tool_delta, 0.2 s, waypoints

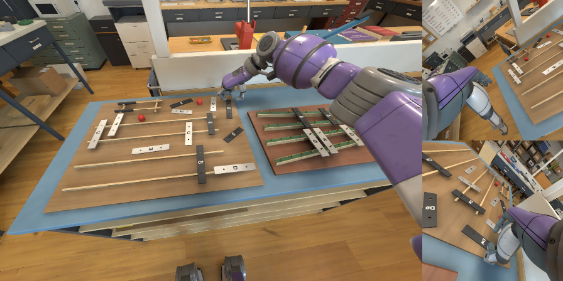R 81 361 495, 1 99 12, -100 1 1, 16, tips 17 25 106, 17 69 107, 6 44 74, -10 40 66. L -475 149 116, 0 100 0, 14 0 -99, 96, tips 15 12 123, 21 -106 124, 4 -106 125, -13 -107 122. Base. Head -8 52. Camera 412, 0 79 62, 100 0 0

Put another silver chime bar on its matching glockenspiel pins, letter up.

R479570515500495504501t500500500i500500501m500500500r500500500 L500500500500500500500 B500500500
